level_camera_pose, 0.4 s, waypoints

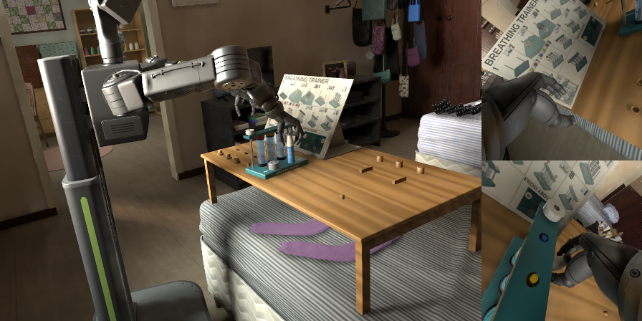R 127 384 1312, -3 100 -5, 96 4 27, 34, tips 13 17 104, 20 64 105, 5 63 105, -8 35 51, -18 34 46. L -13 345 1683, 0 100 0, -100 0 8, 43, tips 12 -12 104, 20 -67 105, 5 -67 105, -8 -34 55, -18 -33 50. Base. Camera 698, -3 31 95, 99 10 0
R532596578497600495596504527034t500500500i500500500m500500500r500500500l500500500 L497586671500600500400500508043t500500500i500500500m500500500r500500500l500500500 B500500500

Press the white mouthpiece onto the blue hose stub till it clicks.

R532592578497600495596504527035t500499500i500499500m500501500r500500503l500500501 L497586671500600500400500509043
